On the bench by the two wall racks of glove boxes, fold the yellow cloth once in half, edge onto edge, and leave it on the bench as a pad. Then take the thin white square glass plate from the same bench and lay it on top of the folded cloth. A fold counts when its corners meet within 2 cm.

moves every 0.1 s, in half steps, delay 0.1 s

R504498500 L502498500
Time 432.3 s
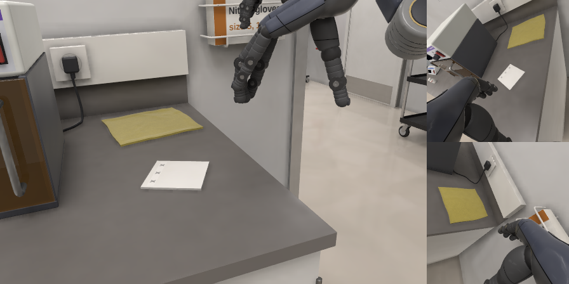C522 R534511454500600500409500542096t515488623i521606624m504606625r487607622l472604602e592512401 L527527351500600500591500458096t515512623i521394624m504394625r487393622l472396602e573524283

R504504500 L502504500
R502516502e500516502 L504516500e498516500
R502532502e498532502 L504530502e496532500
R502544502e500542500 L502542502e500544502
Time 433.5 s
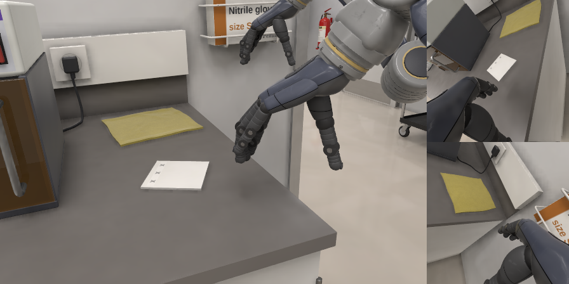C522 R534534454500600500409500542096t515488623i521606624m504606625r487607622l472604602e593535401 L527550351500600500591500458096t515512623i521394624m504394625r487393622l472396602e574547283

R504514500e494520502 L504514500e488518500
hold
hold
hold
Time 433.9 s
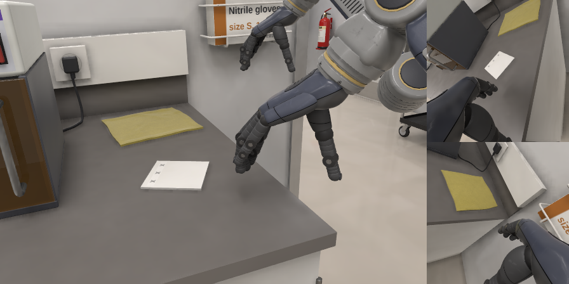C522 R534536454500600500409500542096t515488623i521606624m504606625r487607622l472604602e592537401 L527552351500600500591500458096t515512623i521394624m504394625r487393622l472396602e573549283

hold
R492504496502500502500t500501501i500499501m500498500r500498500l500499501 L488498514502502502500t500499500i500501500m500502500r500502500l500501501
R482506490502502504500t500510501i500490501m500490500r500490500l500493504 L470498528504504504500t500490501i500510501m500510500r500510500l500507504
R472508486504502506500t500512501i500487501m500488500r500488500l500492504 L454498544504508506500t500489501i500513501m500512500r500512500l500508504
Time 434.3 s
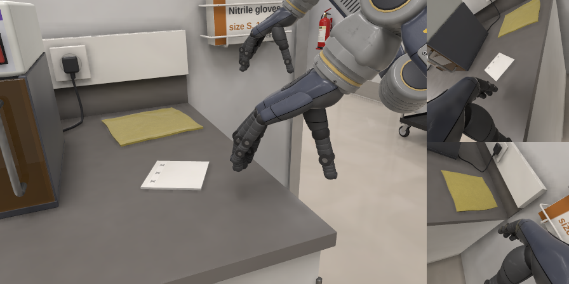C522 R532537453499600501410499543096t515491624i521602625m504603625r488603622l472602603e593538401 L524552354499600502590501456096t515509624i521398625m504397625r488397622l472398603e571549284

R464512482506502508500t500515501i500487500m500488500r500488500l501492504 L442498556506510506500t500485501i500514501m500512500r500512500l501508504
R460514478506502508500t500513500i500488500m500488500r500488500l501491504 L436498562508510506500t500487500i500512500m500512500r500512500l501509504e458482526
R460512478506502508500t500512500i500488500m500488500r500488500l500492503 L436496562510510508500t500488500i500511500m500512500r500512500l500508503e462482526
R460512480506502510500t500512500i500488500m500488500r500488500l500490502 L436496562510510508500t500488500i500510500m500512500r500512500l500510502e464484530
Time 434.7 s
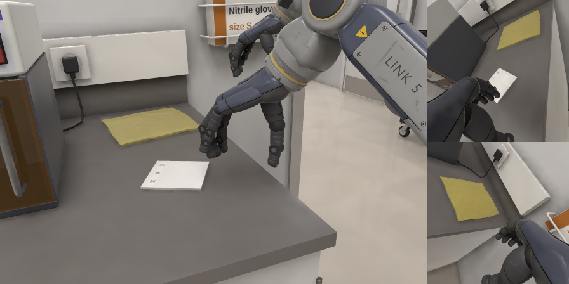C522 R523540449494600505411492544062t515508624i521585625m504587625r488587622l472591609e595540398 L509551366495600507586507450062t515492624i521415626m504414625r488413622l472409609e562545290

R460512480506504510500t500512500i500488500m500488500r500488500l500487500 L436496562508510508500t500488500i500512500m500512500r500512500l500513500e464484534
R460512478506504508500t500510500i500495500m500489500r500490500l500489500 L436496562508510510500t500490500i500507500m500511500r500511500l500511500e466484534
R460512478506502508500t500502500i500495500m500495500r500495500l500492500 L436496562510510510500t500498500i500506500m500505500r500505500l500508500e468484536
R460512478506502510500t500502500m500496500r500497500l500496500 L436496562510512508500t500498500m500503500r500503500l500504500e470482538
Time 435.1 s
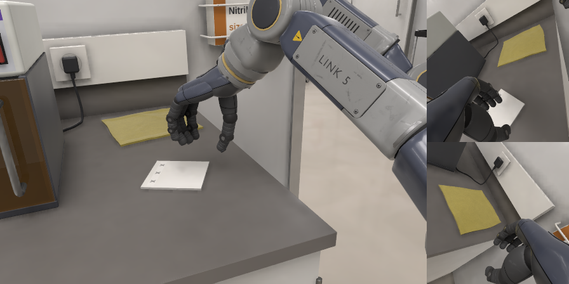C522 R513543444488599510412485545039t515520624i521574625m504573625r488574622l472577609e597541396 L495551380491599513581515444039t515480624i521426626m504427625r488426622l472423609e554541297

R462512480506502510500t500502500m500499500 L436498560508512508500i500503500e470480542
R462514480506502508500t501513498i500493499m500496499 L436498560508510508500t501488498i500507499m500504499e470478544
R460512478506502508500t500503500i500498500m500499500 L436496562510510508500t500497500i500502500m500501500e470476546
R460510478506502510500t500498500i500501500 L434496562510510508500t500501500i500499500
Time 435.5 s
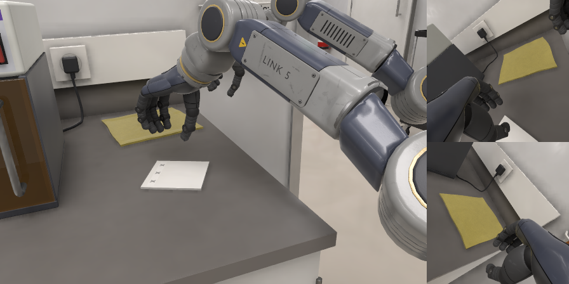C522 R503546439482597515414477546027t516527624i521568625m504571625r488573622l473574609e597542396 L480551394488597520575522438028t516474624i521432625m504429625r488427622l473426609e547536307

R460512480506504510500 L436496562510510510500
R460514480506504508500m500501500 L436496562508510510500i500498500
R460514482506502508500t500499500 L436498560508510508500
R460518490508502508500 L438506562510508508500
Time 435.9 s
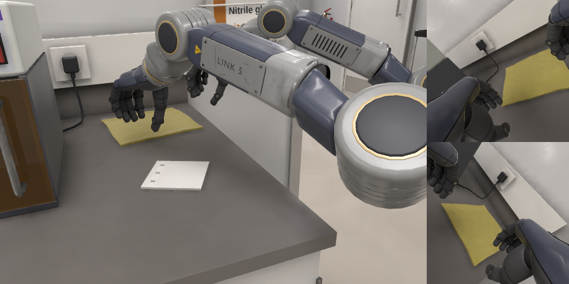C522 R493549435477595520417470547035t515522624i521572625m504572625r488573622l473574609e597541396 L465550407485595527569530434035t515479624i521429625m504428625r488427622l473426609e541529320

R462524500508502508500 L444514562510506508500
R470528512506500508500 L456520556510504508500
R478530522506500508500 L468522544508502508500
R486524522 L482522530506502506500
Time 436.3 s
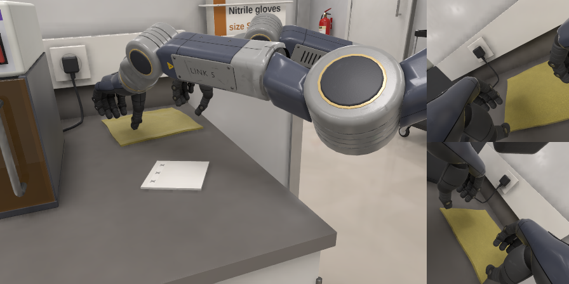C522 R486555437472593525419463546035t515522624i521572625m504572625r488573622l473574609e596541399 L454555419482592534565537433035t515479624i521428625m504428625r488427622l473426609e540524336

R492518518504500502500 L492518520504500504500
R498508510 L498510510
hold
hold
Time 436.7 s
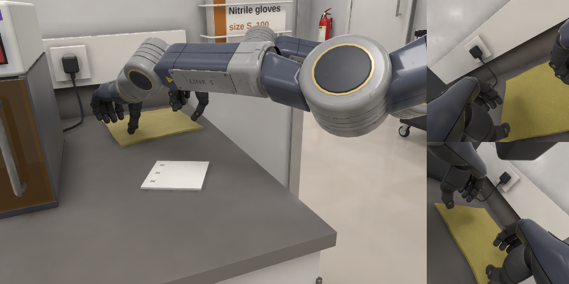C522 R484558440471592527419462545035t515522624i521572625m504572625r488573622l473574609e595542401 L452557422480592535564539434035t515479624i521428625m504428625r488427622l473426609e541523341

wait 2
R502498502
L506496500
L510496500
hold
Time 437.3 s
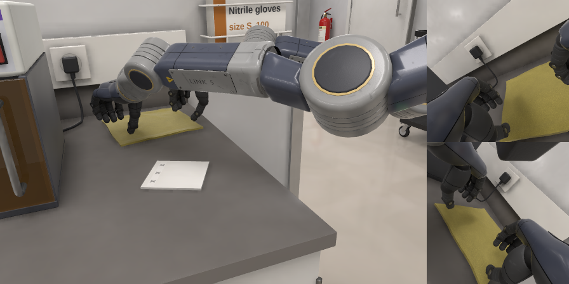C522 R484557440471592527419462545035t515522624i521572625m504572625r488573622l473574609e595541401 L452557422480592535564539434035t515479624i521428625m504428625r488427622l473426609e541523340

hold
hold
R504500502
R504504502 L504502500
R502508502 L504508500
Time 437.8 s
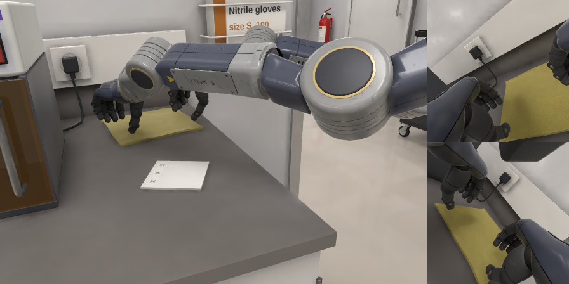C522 R484558440471592527419462545035t515522624i521572625m504572625r488573622l473574609e596542401 L453557422480592535564539434035t515479624i521428625m504428625r488427622l473426609e541524340

R502510502 L506510500
R502510502 L506508500500498500500
R504510502500498502500 L506508500
R504510502 L506508500
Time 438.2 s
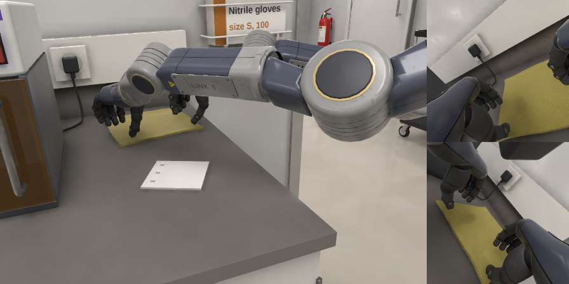C522 R484560440471592527419462545035t515522624i521572625m504572625r488573622l473574609e596543402 L453560422480592535565539435035t515479624i521428625m504428625r488427622l473426609e541525340

R502508502 L506508500
R502510504 L504508500
R504510502 L504510500
R502498500 L504498500
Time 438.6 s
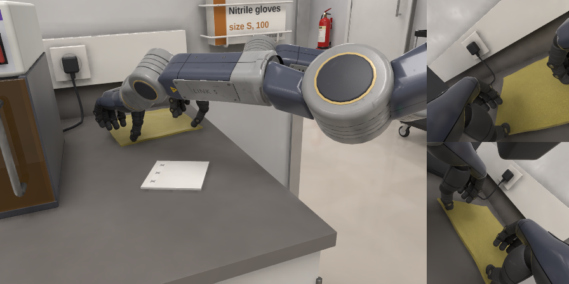C522 R484562440470592527419461544034t515523624i521572625m504572625r488573622l473574609e597543402 L453562422480592535565539435035t515478624i521428625m504428625r488427622l473426609e542525341

hold
R502500502t500498501
hold
Rt500498501
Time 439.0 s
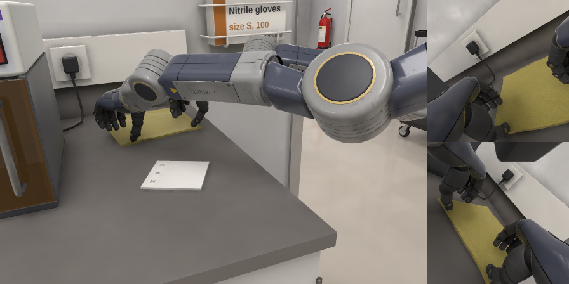C522 R484562440470592527419461544034t515523624i521572625m504572625r488573622l473574609e596543402 L453562422480592535565539435035t515478624i521428625m504428625r488427622l473426609e542525341

Lt499500501
hold
R504500498498498498500 L506500498498498500500
R508502494494498496500t500497500 L508502494494498498500
R510504490490496494500 L510504486490500494500
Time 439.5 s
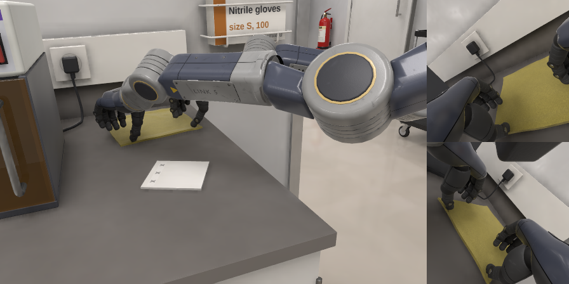C522 R484562440471592525418463544034t515523625i521572625m504572625r488573622l473574609e596543402 L453562422480592534565538435034t515477625i521428625m504428625r488427622l473426609e542525340

R510506488486496490500t500496500 L514504482486500492500t499502500
R510506484482496488500 L516506478482500492500t499503500
R512506480480494488500t499494500 L516508474478500490500t499504500
R514506480478494488500 L516508472478500488500t499505500
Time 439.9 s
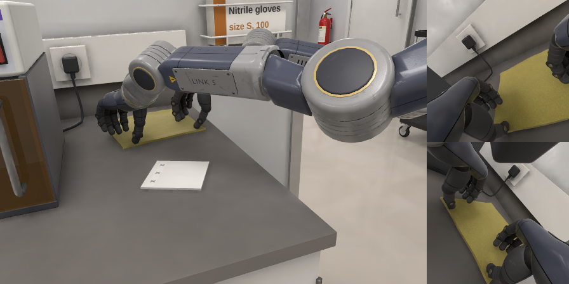C522 R486563436477596514415474545033t515524624i521572625m504572625r488573622l473574609e594540401 L456563418486596523567527431031t515475624i521428625m504428625r488427622l473426609e540523339

R514506478478494486500 L518508472478502488500t499506500
R512506480480496486500t500494501 L518508472480502488500t499506500
R512506482484496488500 L516508474482500488500t499506500
R512506484486496490500 L514506476484500490500t499506501
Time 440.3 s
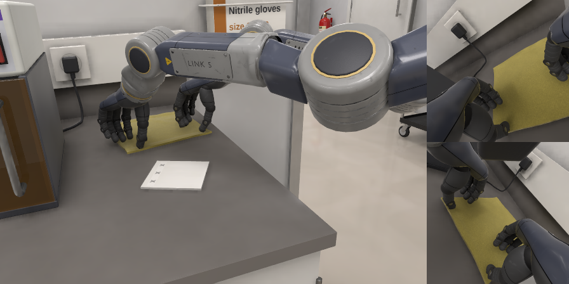C522 R489564431487599498411489545035t515521624i521572625m504572625r488573622l473574609e592537401 L459564411495600508568510428034t516477624i521428625m504428625r488427622l473426609e539519339

R510504486488496492500t499496501 L512504482488502492500
R506504492492498496500t499498500r500496500l500497500 L508504488492502496500t498504501
Rt500505500i500497500m500498500r500494500l500494500 L506502494496500498500
Rt500511498i500495499m500497499 Li500499500
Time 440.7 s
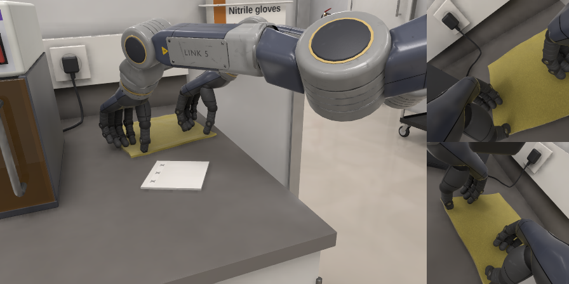C522 R490564428491599491410496543036t516520624i521572625m504572625r488571622l472573609e591535401 L461564408499600500568501427036t516480624i521429625m504429625r488427622l473426609e539517340

Rt500511498i500495499 Lt498502500
Rt500506499m500498500r500497500l500497500 Lt499501500m500499500
Rm500498500
Rt499498501r500497500 Lt499500500
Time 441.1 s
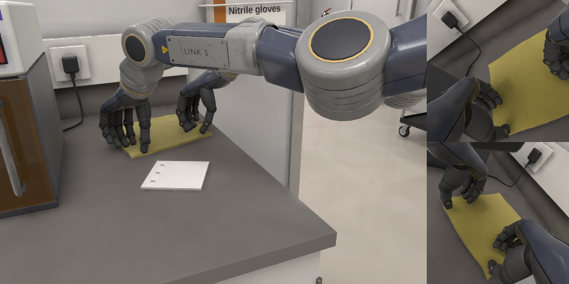C522 R490564428491599491410496543022t516530623i521567624m504569624r488566622l472567609e591535401 L461564408500600500569500427037t515480624i521429625m504428625r488427622l473426609e539517340

Ri500500501l500498500 Li500498500
Rt500507499i500495500m500497500r500498500 L504504500t500495500i500504500m500504500r500505500l500505500
R502504500t502521493i500488497m500493499r500498500 Lt501495500
R502506500t504534484i499480493m500488497r500497500l500498500 L504506500t501495500m500504500r500505500l500505500
Rt504529485i499482493m500488496r500496500l500497500 Lt501495500i500504500m500504500r500505500l500505500
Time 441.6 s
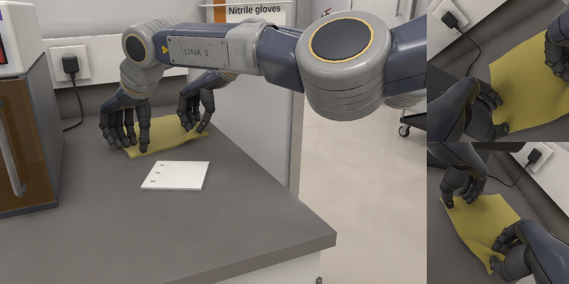C522 R490565428491599491410496543003t517543620i521560623m504562624r488562622l472565609e591535401 L461565408500600500569500427029t515476624i521432625m504432625r488432622l472430609e539517340

R504506500m500491497l500496500 Lt500495500i500504500m500504500r500505500l500505500
Ri499483494m500492498r500497500 L502508500t500495500i500504500m500504500r500505500l500505500
R502506500t503524487i499482493m501492498r500498500l500497500 Lt500495500i500504500m500504501r500505500l500505500
R502508502t503525486i500480492m501491497r500497500l500497500 Lt500495500i500504500m500504501r500505500l500505500
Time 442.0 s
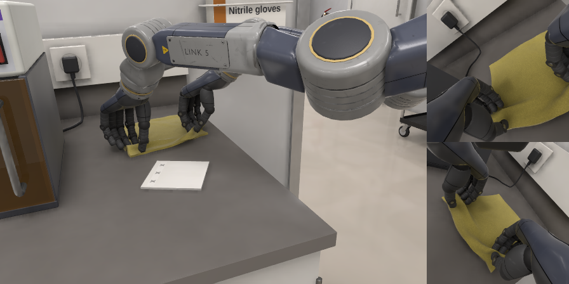C522 R490565428491599491410496543000t516544620i519560624m504559623r488558621l472561609e591536401 L461565408500600500568500427019t515471625i521437625m504437625r488438622l472437609e539517340

Rm501491497 Lt500495500i500504500m500504500r500505500l500505500
Rt503526486i500479492m500491497r500498500l500498500 Lt500495500i500504500m500505500r500505500l500505500
R502510500m500491497r500498500l500498500 Lt500495500i500504500m500505500r500505500l500505500
Rt502527485m500490497r500498500 Lt500495500i500504500m500504500r500505500l500506500
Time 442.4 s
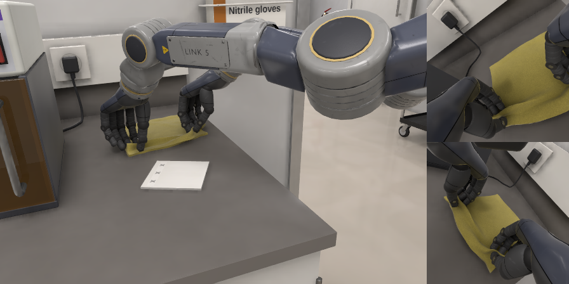C522 R490565428491599491410495543000t518545620i525559625m504558624r488556621l472558609e591536401 L461565408499600500568500427008t514466625i521442625m504443625r488445622l472443609e539517340

R504508500i494479491r500498500l501498500 Lt501494500i500505500m500505500r500506500l501506500
Rt502527484m500490496r500498500 Lt501493499i500505500m500505500r500506500l501506500
R504510500t503528484i495478491r500498500l500498500 Lt501497499i500506499m500505500r500505500
Ri498477490m501490496r500498500 L504508498i499508499m500506500
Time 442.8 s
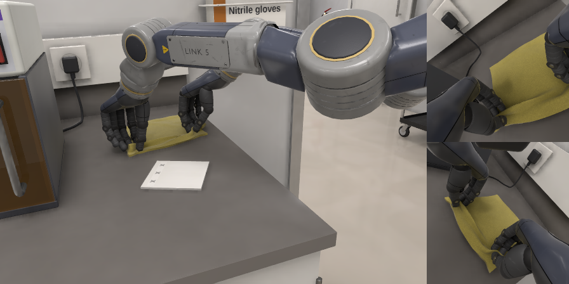C522 R490565428491599491410495543000t516545620i522559625m503557624r488554621l473555609e591536401 L461564408499600500568501427003t514464625i522445626m504447626r487451622l473450610e539517340

Lm500506500
Rt503529483m501490496r500498500l500499500 Li500507498
Ri496477490 Lt502481494i499509496m500504497
Rm501490496 L502510498t505465486i498516493m500508495
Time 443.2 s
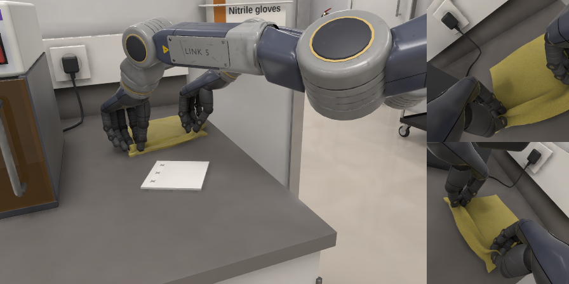C522 R490565428490599491410495543000t516545621i523559625m504556624r488552621l472554609e591536401 L461564408499600500568501427002t514467625i521450625m504451626r487453622l473451609e539517340

Rl500499500 Lt507453475i497522488m501512492
Ri498476489m501490496
R504508502 Lt506454475
Li496524487m502513493
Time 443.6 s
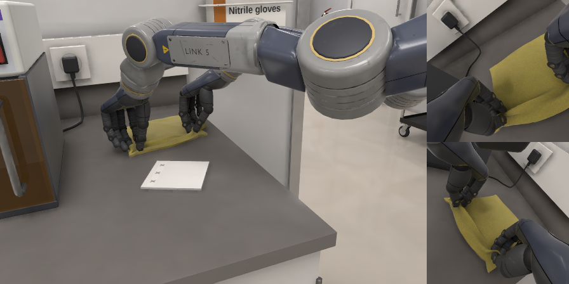C522 R490564428491599491410495543000t516545621i521559626m504556624r488552621l472553609e591536401 L461564408500600500568500427000t514463625i522448626m503450626r487453622l473451609e539517340

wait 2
R502500502 L502500498
R502490504 L502490498
R502476506i499475489 L500476500i496526487
R502460506 L502460502
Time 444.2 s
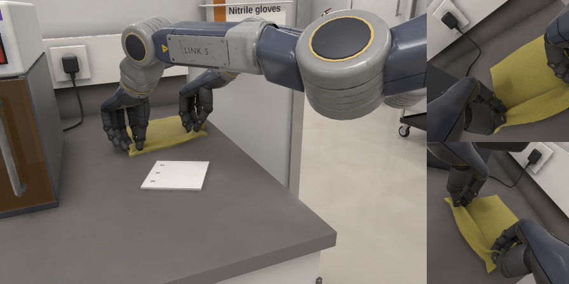C522 R490563428492599491410497543000t516545621i520559626m504555624r488552621l472553609e591535401 L461563408500600500569500427000t514463625i522448626m503450626r488453622l473451609e538516340

R504460502500500500500m500489495 L504458502
R504466502t504529483r500499500 L504466500t507456475
R502478502 L504478500m502514493
R500484504t504530483l501499500 L502484502
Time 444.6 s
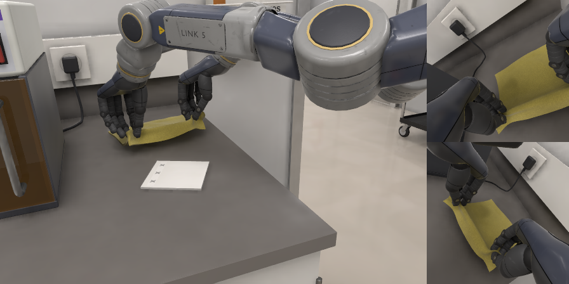C522 R490556429492599491410496543000t516545621i522559626m503555625r488551621l472553609e589532401 L461556408500600500568500427000t514463625i522448626m503450626r487453622l473451609e538513340

R502492502
hold
Rt504530482i497474489m502489495r500499500l500499500 Lm500515492
hold
